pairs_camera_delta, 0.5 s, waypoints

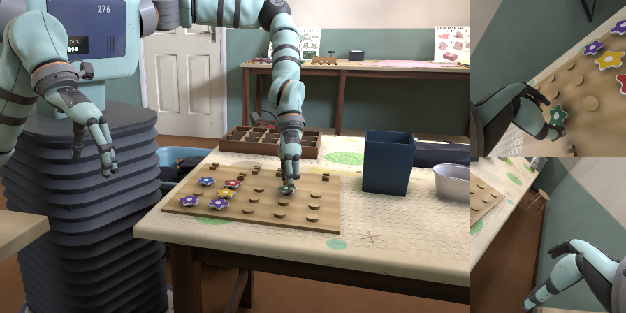R -218 7 578, 0 95 32, 77 21 -61, 81, tips 13 -10 103, 18 89 104, 3 89 105. L 118 56 842, 0 94 33, -9 -33 94, 30, tips 13 -10 105, 13 -68 106, 6 -37 62. Base. Camera 364, 0 -95 -32

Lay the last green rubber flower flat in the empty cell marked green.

R: position x=+0 y=+0 z=+0 | L: position x=+0 y=+12 z=+4 rotation rx=-0.1 ry=+0.0 rz=-0.1 grip=+1 thumb thumb_x=+0 thumb_y=+0 thumb_z=+0 index index_x=+0 index_y=+0 index_z=+0 middle middle_x=+0 middle_y=+0 middle_z=+0 | base forward=+0 left=+0 turn_left=+0.0
